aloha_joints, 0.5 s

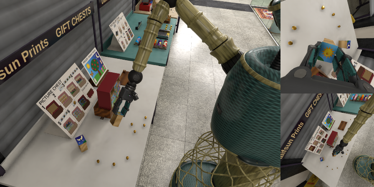R joints 130 30 20 120 -19 5 70, 707 -125 154, 38 50 -78, 80 25 55, 45. Torso joints 705. Base. Camera 622 647 987, -3 -75 -66, -100 0 5
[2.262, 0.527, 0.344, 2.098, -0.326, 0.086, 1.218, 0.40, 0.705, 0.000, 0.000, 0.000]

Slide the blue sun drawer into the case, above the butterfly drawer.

[2.223, 0.779, 0.337, 2.276, -0.511, 0.489, 1.095, 0.32, 0.706, 0.000, 0.000, 0.000]
